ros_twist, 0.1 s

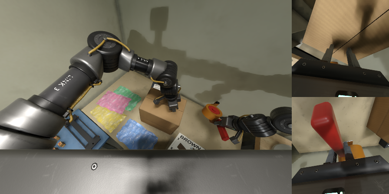R 317 -449 194, 33 5 -94, 30 94 15, 22. L 411 -172 243, 1 -31 -95, 100 3 0, 40. Base. Head 0 56. Camera 120 0 784, 56 0 -83, 0 -100 0

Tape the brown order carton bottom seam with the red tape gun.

right_twist: {linear: {x: 0.108, y: 0.152, z: 0.166}, angular: {x: 0.24, y: 0.26, z: 0.27}}
right_gripper: {position: 0.000}
left_twist: {linear: {x: 0.000, y: 0.000, z: 0.000}, angular: {x: 0.00, y: 0.00, z: 0.00}}
left_gripper: {position: 0.040}
cmd_vel: {linear: {x: 0.000, y: 0.000}, angular: {z: 0.00}}
head: {pan: 0.00, tilt: 0.00}
